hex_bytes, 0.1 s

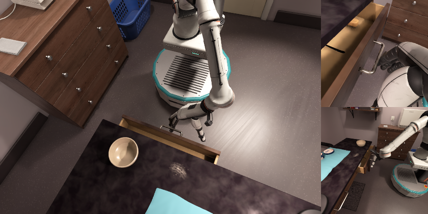R -6 959 342, -7 92 -38, -91 10 40, 136, tips 21 -16 175, 29 148 177, 6 149 178, -18 150 173, -40 147 146. Camera 980, -13 88 46, 99 14 0

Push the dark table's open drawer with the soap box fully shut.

8C080384881981A7F2000800800800800800800800800800800800800800800800
